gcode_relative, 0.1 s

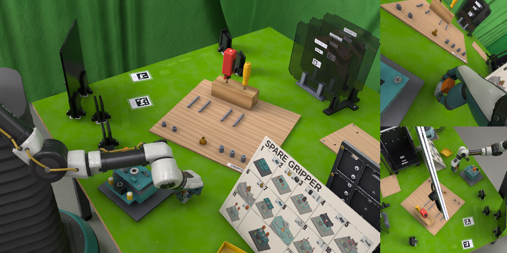R 558 -367 34, 0 0 -100, 91 42 0, 19, tips 16 30 123, 24 72 126, 6 55 120, -10 43 56, -22 42 51. Base. Camera 209 -1162 1088, 31 69 -66, 92 -38 3

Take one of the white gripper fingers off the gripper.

G91 G1 X-0.3 Y0.0 Z-0.9 A0.0 B0.0 C0.0 S4.4
